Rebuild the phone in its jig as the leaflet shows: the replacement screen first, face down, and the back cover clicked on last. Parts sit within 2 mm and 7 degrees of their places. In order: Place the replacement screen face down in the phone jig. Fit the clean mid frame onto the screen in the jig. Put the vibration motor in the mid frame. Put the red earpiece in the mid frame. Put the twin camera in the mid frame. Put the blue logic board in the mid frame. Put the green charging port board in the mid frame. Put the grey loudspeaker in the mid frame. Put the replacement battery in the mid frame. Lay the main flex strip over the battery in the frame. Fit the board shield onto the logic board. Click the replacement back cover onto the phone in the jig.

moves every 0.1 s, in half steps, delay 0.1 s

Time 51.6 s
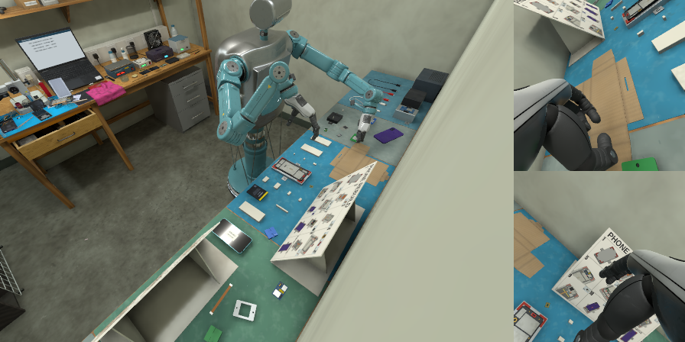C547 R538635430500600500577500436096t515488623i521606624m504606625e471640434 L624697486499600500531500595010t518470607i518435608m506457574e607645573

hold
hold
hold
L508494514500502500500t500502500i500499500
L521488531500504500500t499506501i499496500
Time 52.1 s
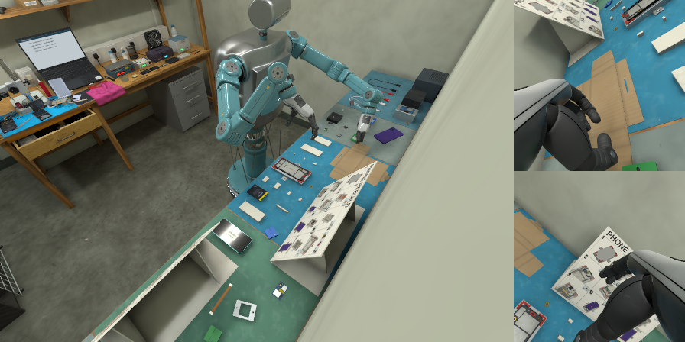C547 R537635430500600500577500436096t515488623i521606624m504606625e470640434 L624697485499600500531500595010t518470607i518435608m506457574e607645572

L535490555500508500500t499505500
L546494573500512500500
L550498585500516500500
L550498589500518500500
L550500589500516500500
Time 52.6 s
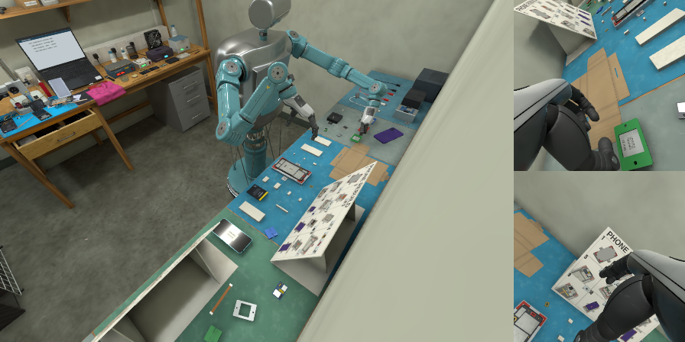C547 R537635430500600500577500436096t515488623i521606624m504606625e470640434 L634695501500600500539500592017t517476607i517431608m506457574e610644583

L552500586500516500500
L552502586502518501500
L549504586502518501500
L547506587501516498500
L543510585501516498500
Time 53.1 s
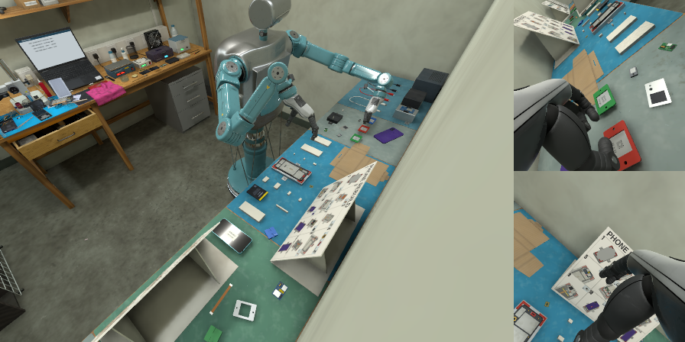C547 R537635430500600500577500436096t515488623i521606624m504606625e470640434 L647695525500600500553500585017t517476607i517431608m506457574e613642592

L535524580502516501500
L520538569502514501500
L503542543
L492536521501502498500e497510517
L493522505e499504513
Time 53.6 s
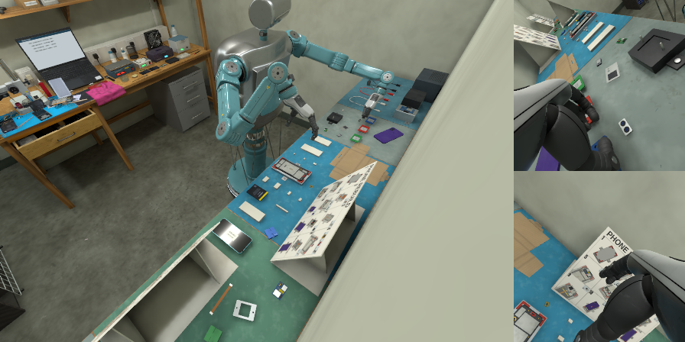C547 R537635430500600500577500436096t515488623i521606624m504606625e470640434 L654702544500600500563500577017t517476607i517431608m506457574e613642594

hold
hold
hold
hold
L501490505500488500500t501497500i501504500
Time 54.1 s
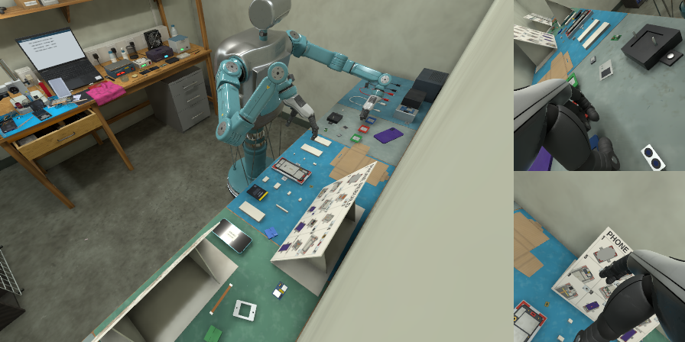C547 R537635430500600500577500436096t515488623i521606624m504606625e470640434 L653705544500600500563500577017t517476607i517431608m506457574e613643596

L503482511500474500500t501495500i501505500
L505484519500456500500
L504490521499444502500t500498499i500503498
L505494524499438502500t500493497i501508496m500500498
L507498525500436500500t500499500i499500500m499500500
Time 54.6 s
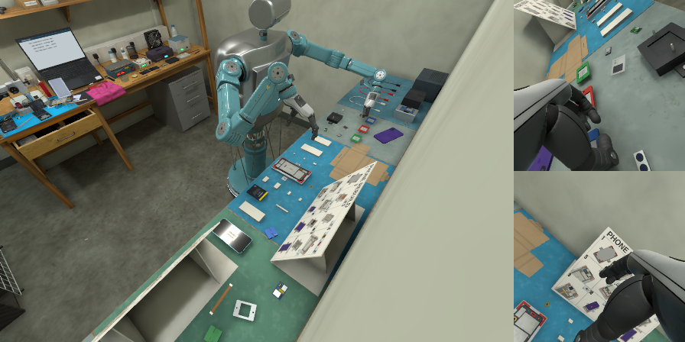C547 R537635430500600500577500436096t515488623i521606624m504606625e470640434 L654702548500600501538499593010t518471606i518436608m506457574e611644611

L507500525498436499500t500497499i500504499m500500499
L505498524497438501500t500503502i499496502m500500501
L503498523499438502500t500502501
L505500524500438500500
L505502524498436499500
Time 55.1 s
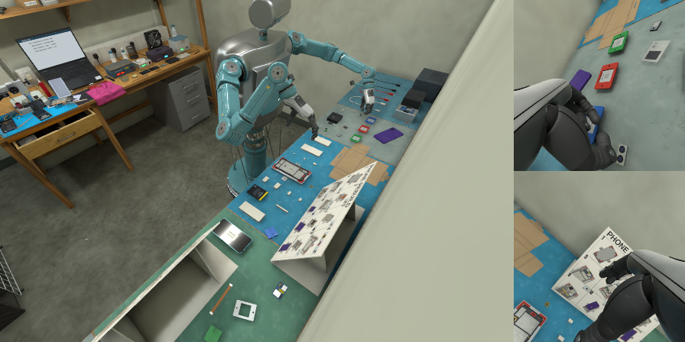C547 R537635430500600500577500436096t515488623i521606624m504606625e470640434 L655702554500600501480499598008t518469606i518437608m506457574e606640630

L505502524497436501500
L505504524499436502500
L506506522500440500500
L503514515500458500500
L500520512500476500500
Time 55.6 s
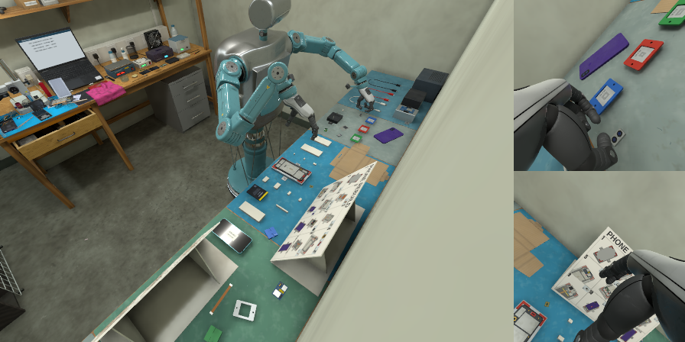C547 R537635430500600500577500436096t515488623i521606624m504606625e470640434 L656702560500600500430500571009t518470606i518436608m506457574e603637638

L500514507500490500500
hold
L500500500
hold
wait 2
L496512491500498500500e505504491
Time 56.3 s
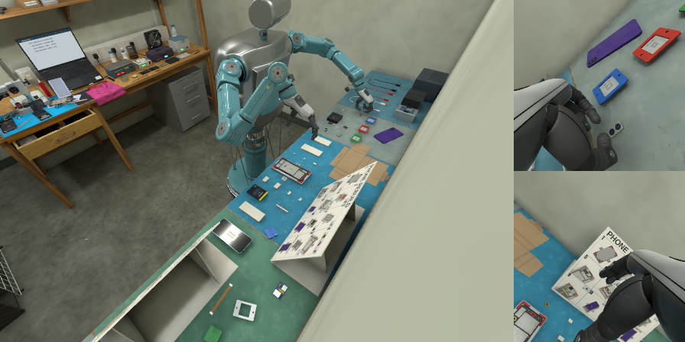C547 R537635430500600500577500436096t515488623i521606624m504606625e470640434 L656705562500600500423500563009t518470606i518436608m506457574e602638638

L494524483500496500500
L495528485
L498522496
L499512502
hold
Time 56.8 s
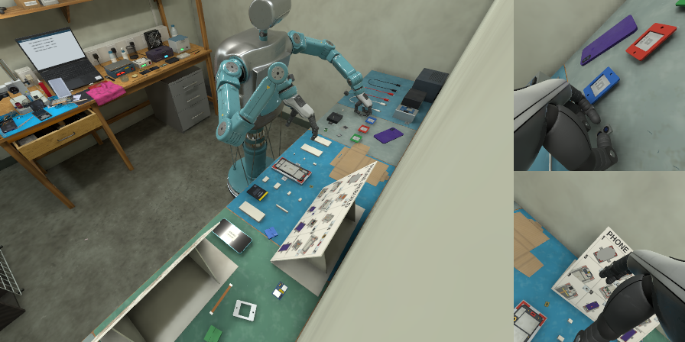C547 R537635430500600500577500436096t515488623i521606624m504606625e471640434 L656710560500600500421500562009t518470606i518436608m506457574e603640636

hold
Lt500497500i500503500
Lt500495500i501505500
Li501505500
Li501505500
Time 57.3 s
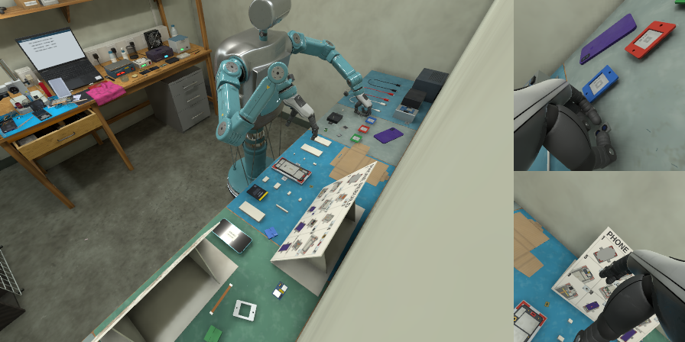C547 R537635430500600500577500436096t515488623i521606624m504606625e471640434 L655711560500600500421500562004t518467606i518439608m506457574e603641636

Li500505500
Lt500501500i500501500
Lt500501499i500501499m500500499
L500494500m500500498
L500486500t500499499i500503499m500500497
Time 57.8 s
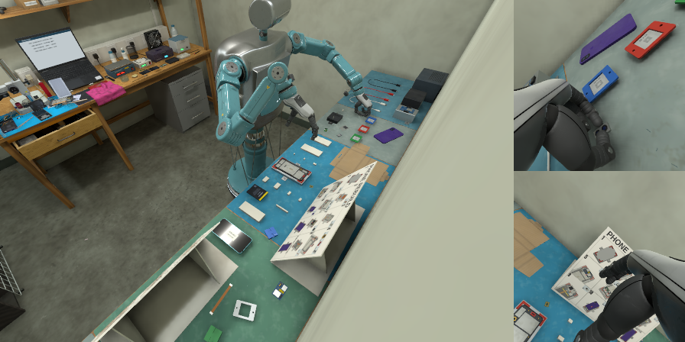C547 R537635430500600500577500436096t515488623i521606624m504606625e471640434 L655711560500600500421500562002t517467606i519442608m506457573e603641636

L500472500
L499460502
L486452513m500500499
L473452523
L465470528
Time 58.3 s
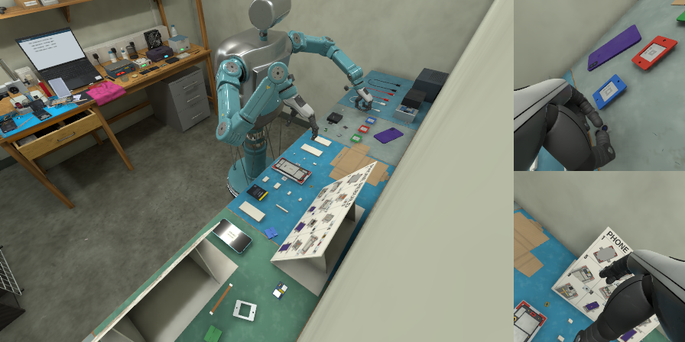C547 R537635430500600500577500436096t515488623i521606624m504606625e471640434 L653701561500600500421500562002t517467606i518443608m506457571e603636639

L469488526
L482500515
hold
hold
hold
R486500513e482496499
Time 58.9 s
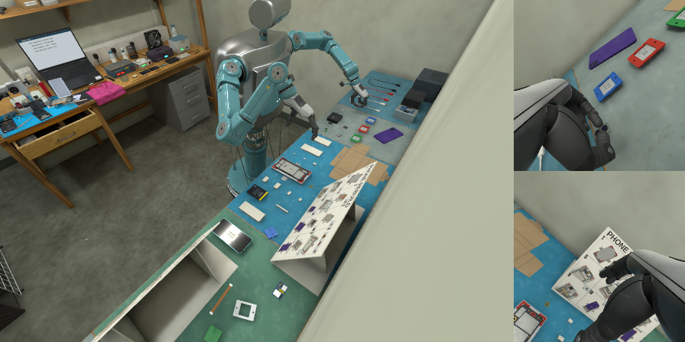C547 R537635430500600500577500436096t515488623i521606624m504606625e471640434 L648699566500600500421500562002t518466607i518443608m506457570e600630645

R470500524e465490496
R461500531e456486496
R465502528e456484496
R480500518e471488497 L500500500
hold
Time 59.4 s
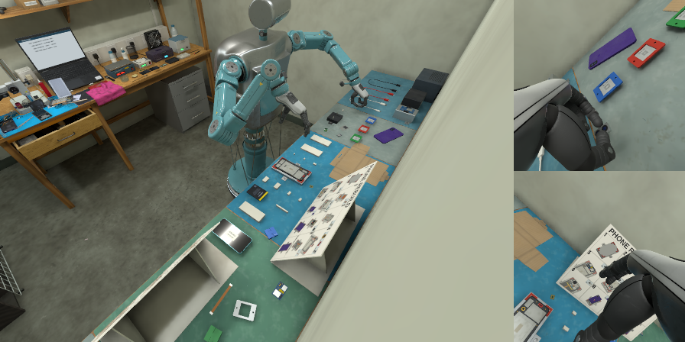C547 R530635436500600500577500436096t515488623i521606624m504606625e462637433 L648698566500600500421500562002t518466607i518443608m506457570e600630645

R500500500
L500500500
hold
hold
B500498500
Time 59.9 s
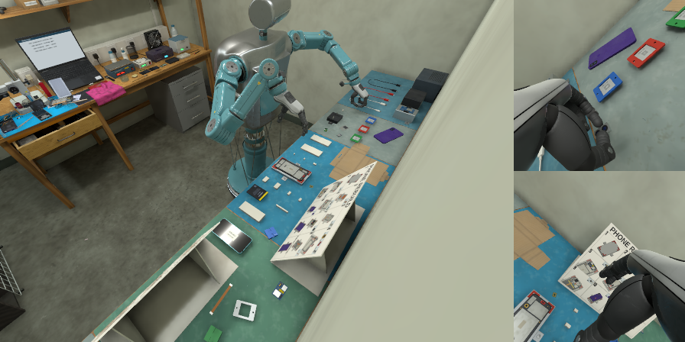C547 R529636436500600500577500436096t515488623i521606624m504606625e461637433 L648698566500600500421500562002t518466607i518443608m506457570e600630645

B501494499
B501488497
B502481495
B503475494
B504469494
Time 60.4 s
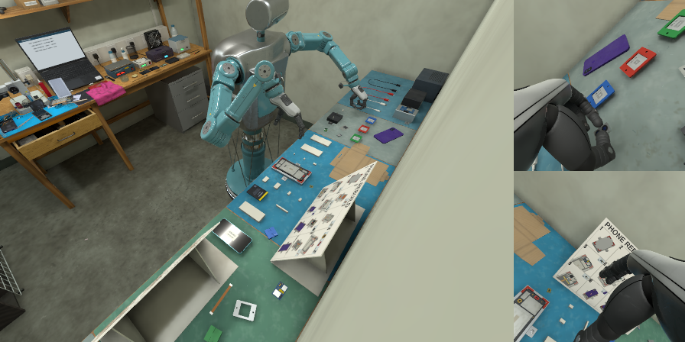C547 R524635431500600500576500435096t515488623i521606624m504606625e457637429 L644698559500600500422500563002t518466607i518443608m506457570e598630640

B505464493
B505459491
B505454489
B506449489
B507445488
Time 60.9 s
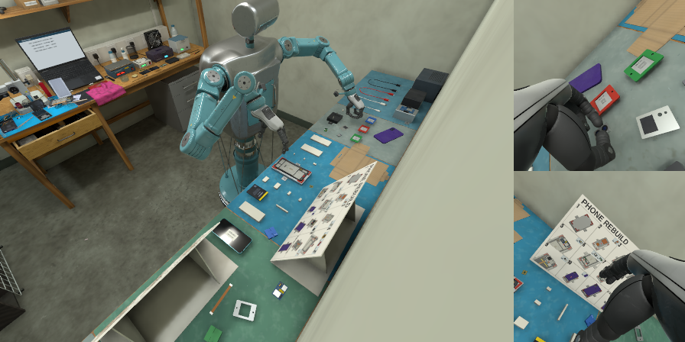C547 R507635410500600500574500433096t515488623i521606624m504606625e441637412 L632698534500600500424500565002t518466607i518443608m506457570e588630618

B507441487
B507438486
B508435486
B508433485
B508432485
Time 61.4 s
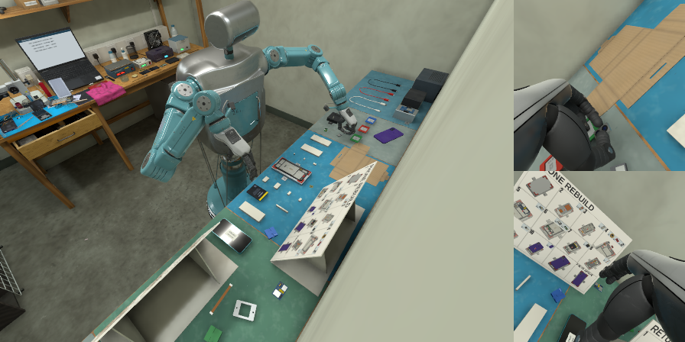C547 R480635381500600500570500429096t515488623i521606624m504606625e414637387 L610698498500600500428500569002t518466607i518443608m506457570e572630585

B508431485
B508430485
B508430485
B508430485
B508432485
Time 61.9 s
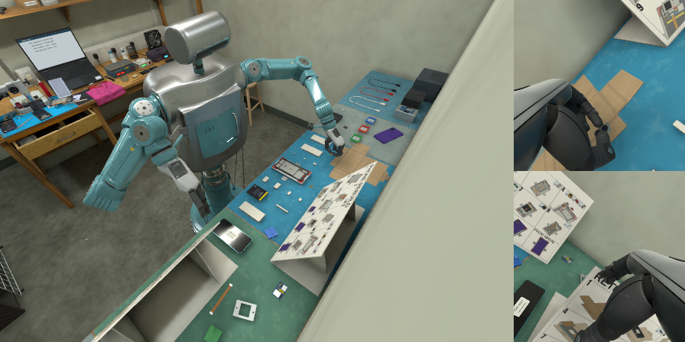C547 R447636349500600500566500425096t515488623i521606624m504606625e382637359 L584698458500600500432500573002t518466607i518443608m506457570e551630547

B508434485
B508436486
B507439487
B507442487
B506446488
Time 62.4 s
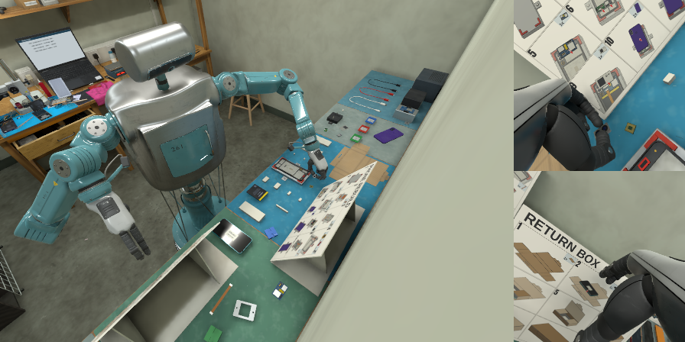C547 R414636321500600500562500421096t515488623i521606624m504606625e350637334 L558698422500600500436500577002t518466607i518443608m506457570e530630513

R502500501 B506451489
B506455490
B505460491
B504466493
B503472494
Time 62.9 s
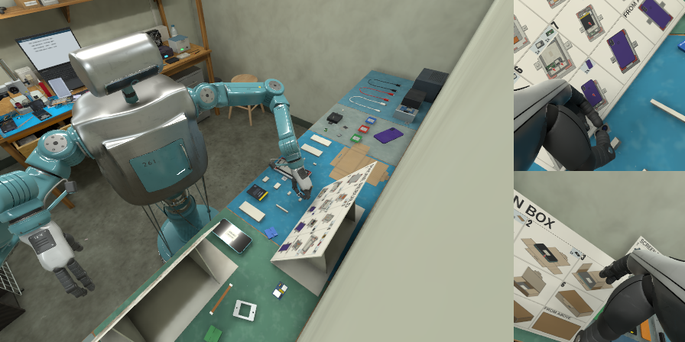C547 R391636302500600500558500419096t515488623i521606624m504606625e325637318 L538698398500600500439500580002t518466607i518443608m506457570e512630489

B503477495
B502483496
B502489497
hold
hold
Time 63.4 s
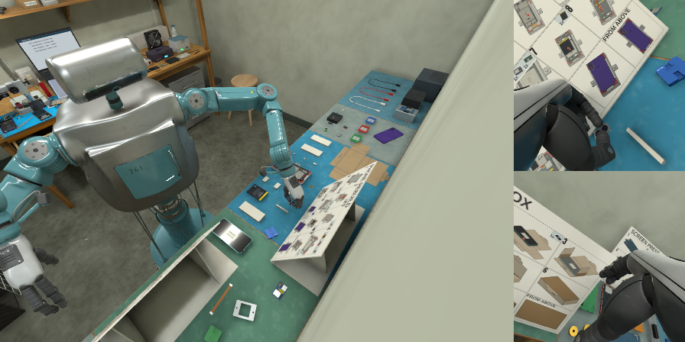C547 R381636296500600500557500418096t515488623i521606624m504606625e315637311 L530698389500600500441500581002t518466607i518443608m506457570e505630478

hold
hold
hold
hold
hold
L507494516500508500500
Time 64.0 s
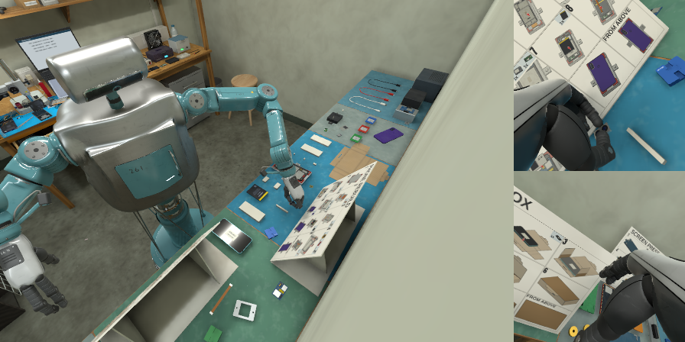C547 R382636296500600500557500418096t515488623i521606624m504606625e315637311 L530698389500600500441500581002t518466607i518443608m506457570e505630478

L514490531500516500500
L519492548499528502500
L521496556501540503500
L524496558499544502500
L525498556499544502500
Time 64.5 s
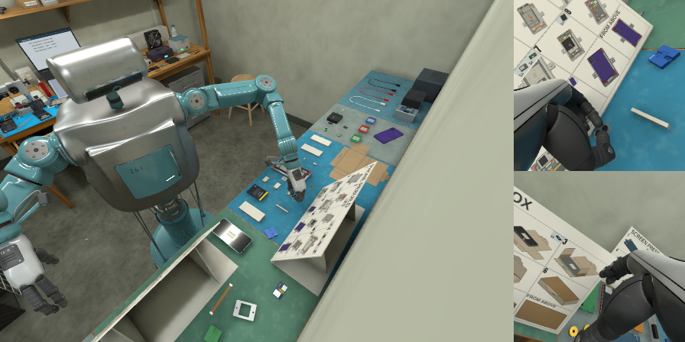C547 R382635296500600500557500418096t515488623i521606624m504606625e315637311 L534697398499600500458499591002t518466606i518443608m506457570e503622484

L525498556499542502500
L523498560501546503500
L525498565501552503500
L527500569499556502500
L529500570499558502500
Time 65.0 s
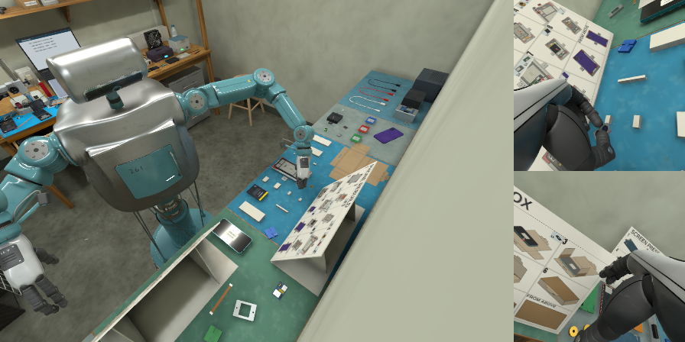C547 R382636296500600500557500418096t515488623i521606624m504606625e315637311 L540696415497600501499499600002t518466606i518443608m506457570e502618487

L529504570501558503500
L532510569501558503500
L529520565502554501500
L525530561503548502500
L515534541503532502500
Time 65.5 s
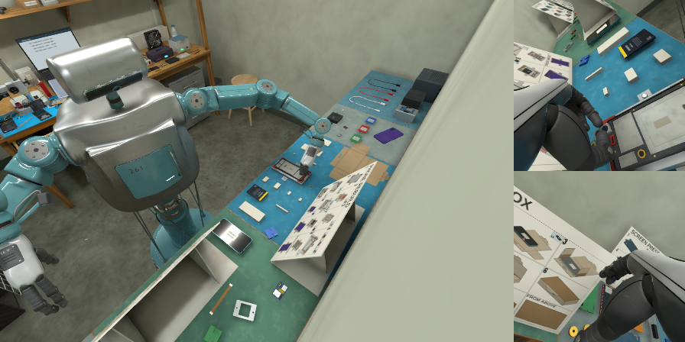C547 R382636296500600500557500418096t515488623i521606624m504606625e315637311 L549698434497600501549501587002t518466606i518443608m506457570e505628479

L506534517502514501500
L501522503503504499500
L500510500
hold
hold
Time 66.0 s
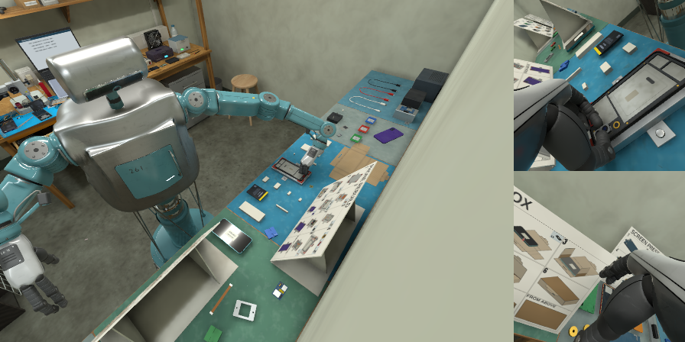C547 R382635296500600500557500418096t515488623i521606624m504606625e315637311 L551705439496600502561500579002t518466606i518443609m506457570e506635471

L502502501
L502504501500502500500
hold
hold
L502500501
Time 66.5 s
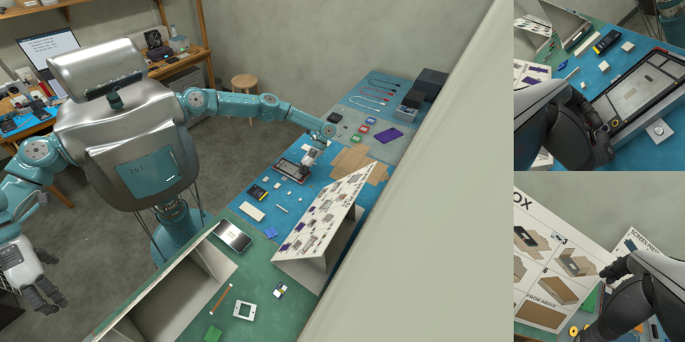C547 R382636296500600500557500418096t515488623i521606624m504606625e315637311 L551705439496600503562500579002t518466606i518443609m506457570e507636469

hold
hold
hold
L499500497
hold
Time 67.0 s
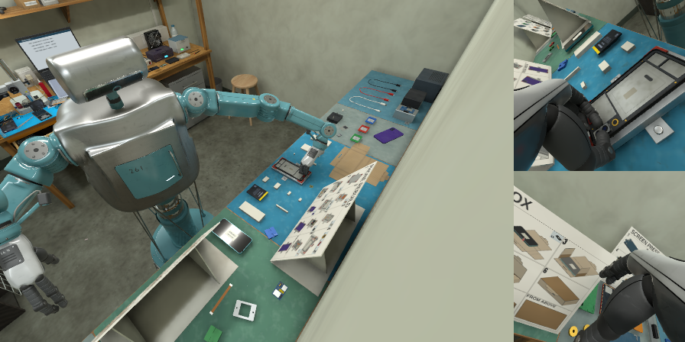C547 R382636296500600500557500418096t515488623i521606624m504606625e315637311 L551705440496600503562500579002t518466606i518443609m506457570e507636469

L500500500
hold
hold
L499500502500502500500
hold
L499500502
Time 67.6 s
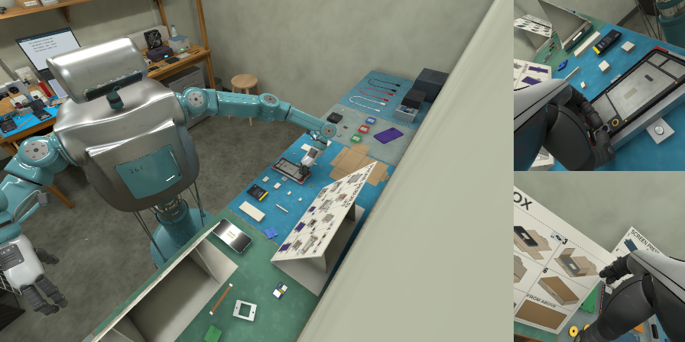C547 R382636296500600500557500418096t515488623i521606624m504606625e315637311 L551705439496600503562500578002t518466606i518443609m506457570e507636469

hold
hold
hold
L501498498
hold
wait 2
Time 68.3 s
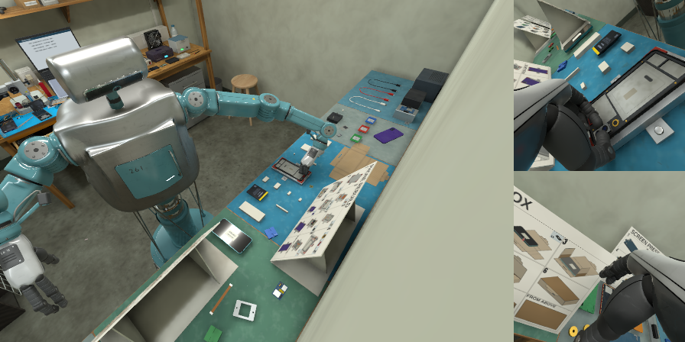C547 R382636296500600500557500418096t515488623i521606624m504606625e315637311 L551705439496600503562500578002t518466606i518443609m506457570e507636469

Li500501499
Lt499500500i500501500
Lt500501500i500499500
Lt500502500i500498500
Lt501503500i500497500
Lt500501500i499496500m500500502
hold
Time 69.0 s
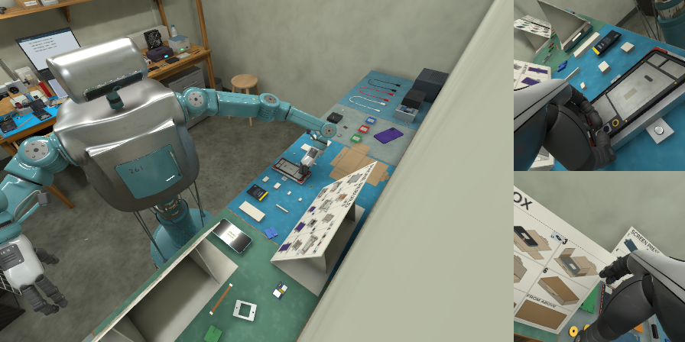C547 R382636296500600500557500418096t515488623i521606624m504606625e315637311 L551705439496600503562500578005t517468606i518441609m506457570e507636469

Lt500499500i500498499m500500502
L500496500t500502500i500497499m500500502
L500488500
L504476500499500497500
L512466503498500496500
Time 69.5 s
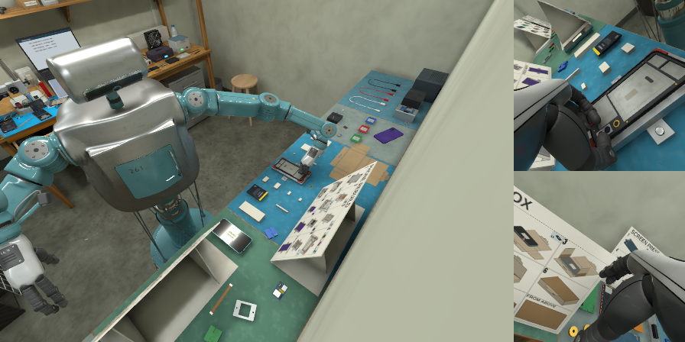C547 R382636296500600500557500418096t515488623i521606624m504606625e315637311 L551704439496600503562500578009t517470606i518436608m506457573e507635470

L520468502496500495500
L522476501496500495500
L516486500
hold
hold
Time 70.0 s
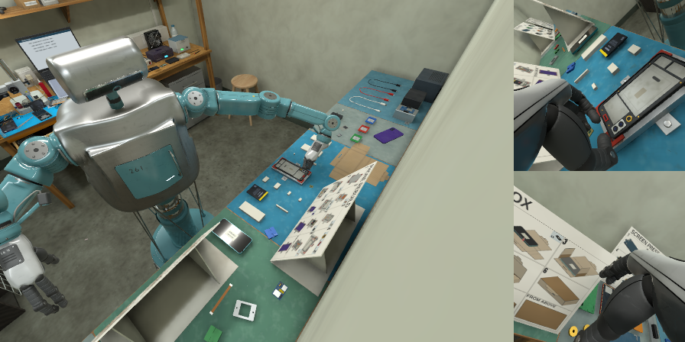C547 R382636296500600500557500418096t515488623i521606624m504606625e315637311 L555697440500600500562500578010t518471606i518436608m506457574e507633469

L500500500
hold
L495498493t499506500i499494500
L484494479501498498500t499510501i499489500
L469490461501496498500t498510500i499489500
L455486442500494500500t498507500
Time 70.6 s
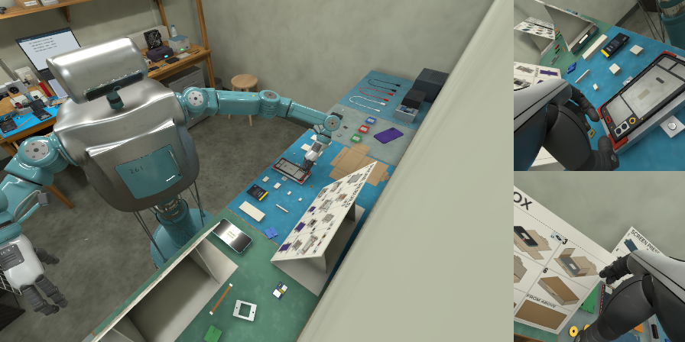C547 R382636296500600500557500418096t515488623i521606624m504606625e315637311 L554696438500600501562499579018t517476607i517430608m506457574e507632471

L446486425498492499500t499503500
L444486417498490499500t500501500
L445486415499490502500t501500500
L446488413499490502500e502492497
L448490410498488499500
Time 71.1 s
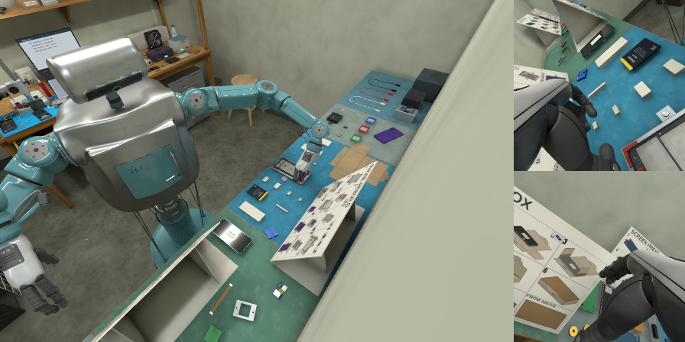C547 R381635296500600500557500418096t515488623i521606624m504606625e315637311 L541693418501600502556498583028t516482607i517423608m506457574e505626479

L450490411498486499500
L449494413500486500500
L452494412500486500500
L454496408500484500500
L457496406498484499500
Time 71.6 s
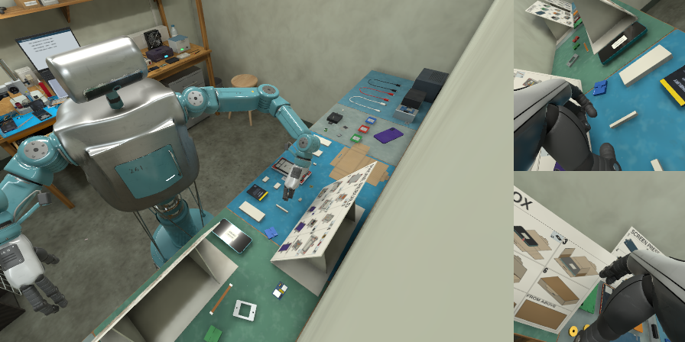C547 R382636296500600500557500418096t515488623i521606624m504606625e315636311 L527691394501600502545497589028t516482607i517423608m506457574e507629474

L457500406498484499500
L459502407500482500500
L458500409499482502500
L457500410497482501500e504518438
L457502410498482499500
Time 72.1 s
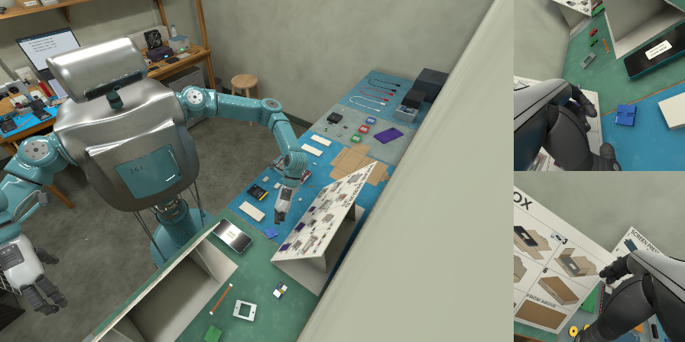C547 R382636296500600500557500418096t515488623i521606624m504606625e315636311 L516691369500600502531497595028t516482607i517423608m506457574e508637459

L460504410500484500500
L462510406500484500500
L462514406498484499500
L465516406498482499500
L472518405498478499500
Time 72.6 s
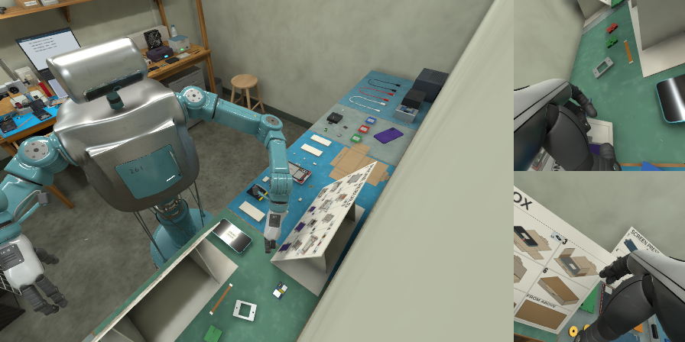C547 R382635296500600500557500418096t515488623i521606624m504606625e315637311 L505693344500600502516498599028t516482607i517423608m506457574e507643438

L484524408498470499500
L500528412498460499500
L512526428501452498500
L520524449501448498500
L523520465498446499500
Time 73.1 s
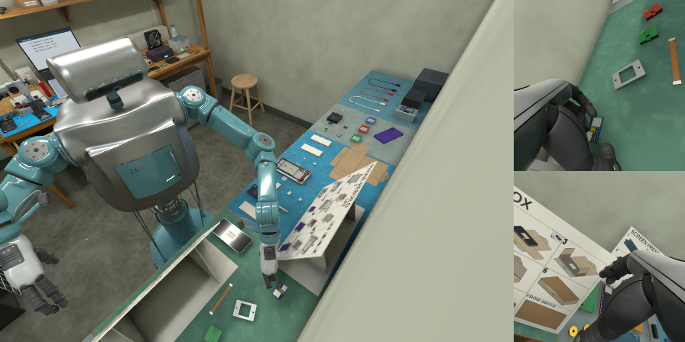C547 R382636296500600500557500418096t515488623i521606624m504606625e315637311 L502699320499600503484497599028t516482607i517423608m506457574e497646415

L522518474498444499500
L522516478499444497500e472498461
L520516482499444497500
L518514485500448500500
L516514488500456500500
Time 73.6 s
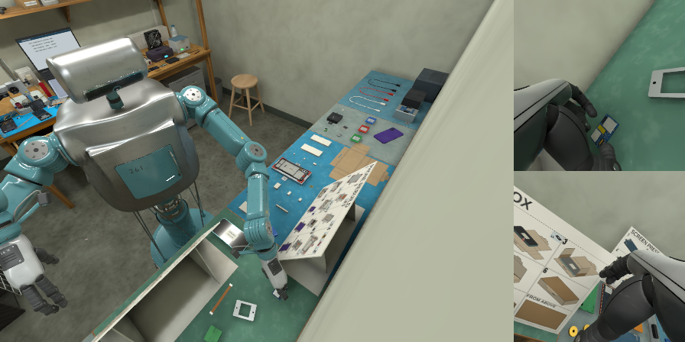C547 R382635296500600500557500418096t515488623i521606624m504606625e315637311 L508703312499600502438498578028t516482607i517423608m506457574e489647404

L513510494501468498500
L506504497
hold
hold
hold
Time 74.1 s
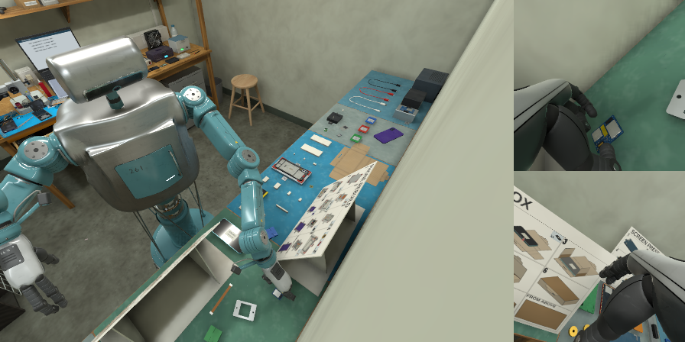C547 R382635296500600500557500418096t515488623i521606624m504606625e315637311 L510705311499600502421498562028t516482607i517423608m506457574e483646397

L510516499498500499500
L515530497
L511530497
L504522498
hold
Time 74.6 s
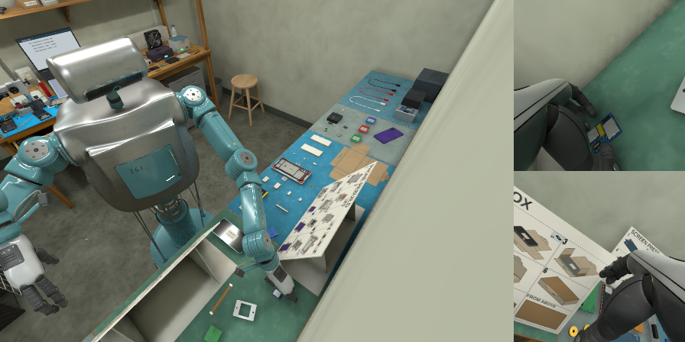C547 R382636296500600500557500418096t515488623i521606624m504606625e315637311 L512710310499600501422498562028t516482607i517423608m506457574e481647396

L500504500
L500502500i499500500
Lt501497500i500503500
L500502500499498502500t501495499i500505500
hold
L499500502500500500500t500497500i500505500
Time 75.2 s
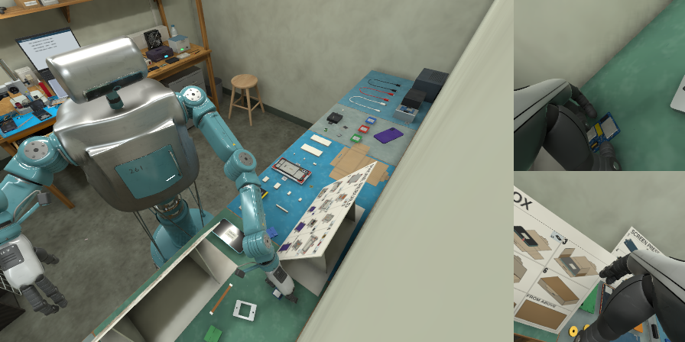C547 R382636296500600500557500418096t515488623i521606624m504606625e315637311 L513711310499600501421499562024t517480607i516426607m506457574e480647396

Li501505500
L500500500i501505500
Lt500504500i501505500
Li500502501
Lt500498499i500501499
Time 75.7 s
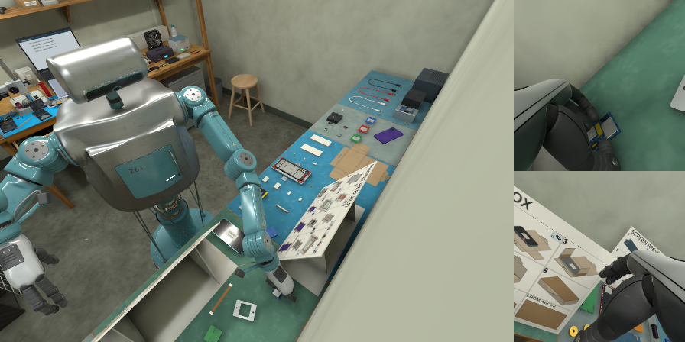C547 R382636296500600500557500418096t515488623i521606624m504606625e315637311 L512711310499600501421499562018t517478607i518433607m506457574e481648396

Lt500493499i500502499m500500498
Li500503499m500500497
Lt501494499i501504499m500500497
Lt501494498i501505498m500500497
Lt501494498i501506498m500500497
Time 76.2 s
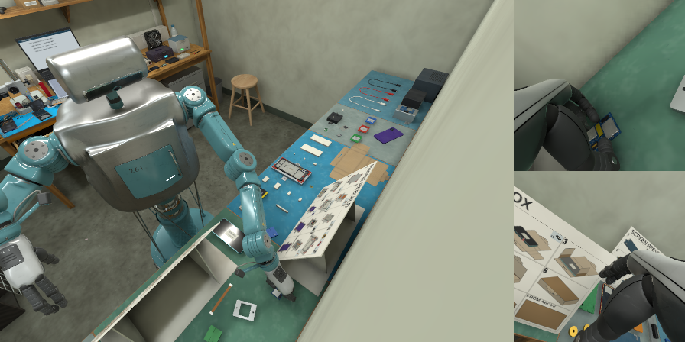C547 R382635296500600500557500418096t515488623i521606624m504606625e315637311 L512711310499600500421499562016t517476607i518434607m506457571e481648396

Lm500500497
Lt500495498m500500497
Lm500500497
hold
L500496500m500500497
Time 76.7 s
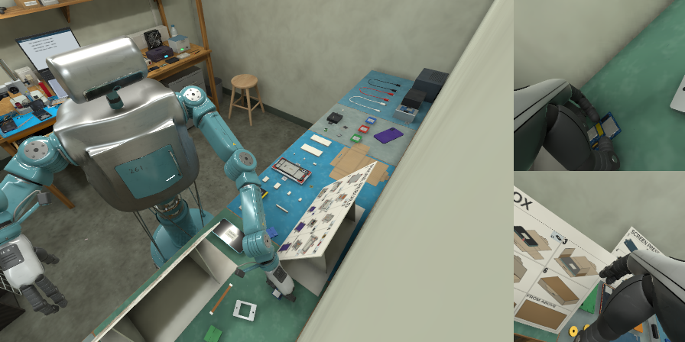C547 R382635296500600500557500418096t515488623i521606624m504606625e315637311 L512711310499600500421499562015t517475607i518434608m506457566e481647396

L500488500
L492472502500504500500
L481460505500512500500m500499499
L474462513500528500500
L471472518500546500500
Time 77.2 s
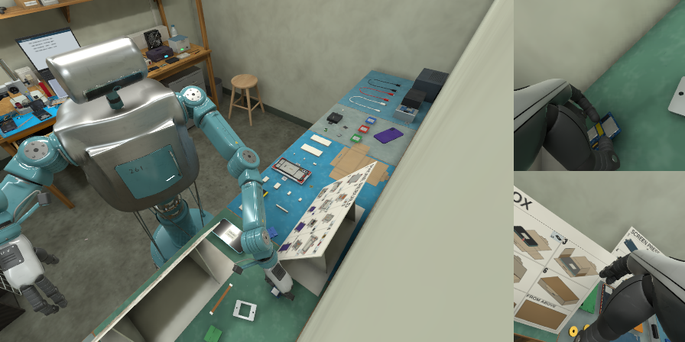C547 R382635296500600500557500418096t515488623i521606624m504606625e315637311 L510705311499600501424499565015t518475607i518433608m506456563e484647399

L475480520502554501500e543496546
L476482521502556501500e539490541
L473480526499556502500
L469480538499552502500
L468482555502532501500
